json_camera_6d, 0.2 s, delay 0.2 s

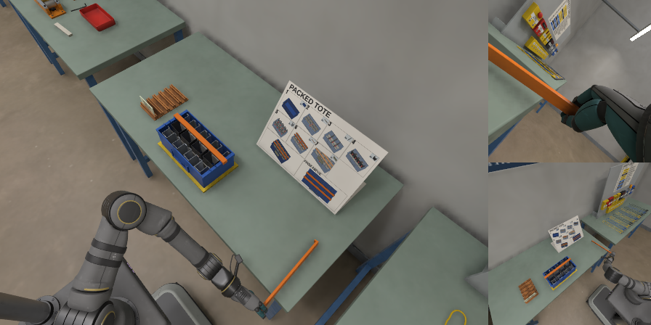R 57 452 913, 47 69 56, 59 23 -78, 0, tips 12 38 103, 17 44 105, 4 42 104. Base. Camera 1031, 0 -52 -85
{"arm": {"position": [0.057, 0.452, 0.913], "rotation": [0.659, -0.692, 0.295, 0.587, 0.227, -0.777], "gripper": 0.000, "thumb": [0.012, 0.038, 0.103], "index": [0.017, 0.044, 0.105], "middle": [0.004, 0.042, 0.104]}, "base": [0.000, 0.000, 0.000]}

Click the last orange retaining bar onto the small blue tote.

{"arm": {"position": [0.058, 0.453, 0.913], "rotation": [0.610, -0.736, 0.295, 0.542, 0.115, -0.833], "gripper": 0.000, "thumb": [0.014, 0.045, 0.101], "index": [0.017, 0.037, 0.102], "middle": [0.004, 0.040, 0.104]}, "base": [0.000, 0.000, 0.000]}
